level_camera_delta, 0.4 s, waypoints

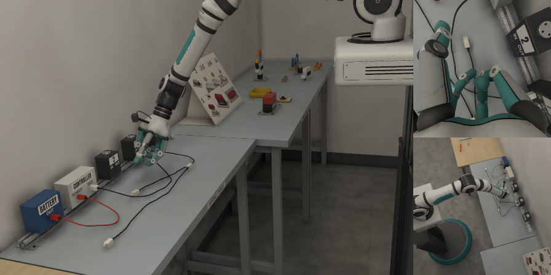R -242 526 1329, -43 85 -31, 7 38 92, 73, tips 0 -91 147, -13 4 122, 12 17 147, 13 -17 92, -19 -6 147. Base. Camera 610, -2 33 94, 100 7 0

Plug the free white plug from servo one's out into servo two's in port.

R488534446455476524499i499500498m500500500r500500501l499500500 B500500500
